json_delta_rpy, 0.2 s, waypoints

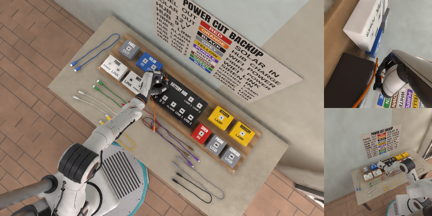R 722 323 91, 89 -20 -41, 23 97 3, 0, tips 22 54 154, 26 79 157, 10 64 89, -14 60 80, -31 60 72. Base. Camera 529 49 1277, 7 13 -99, 86 -51 0

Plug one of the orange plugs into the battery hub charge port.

{"arm": {"position": {"x": -0.1, "y": -2.4, "z": 2.7}, "rotation": {"roll": -0.2, "pitch": 0.1, "yaw": -0.1}, "thumb": {"thumb_x": 4.4, "thumb_y": 14.6, "thumb_z": -7.6}, "index": {"index_x": 3.0, "index_y": -15.6, "index_z": -9.1}, "middle": {"middle_x": 0.0, "middle_y": -0.5, "middle_z": 0.3}, "ring": {"ring_x": -0.2, "ring_y": 0.3, "ring_z": -0.2}, "little": {"little_x": 0.8, "little_y": -0.4, "little_z": 0.3}}, "base": {"forward": 0.0, "left": -0.1, "turn_left": 0.0}}
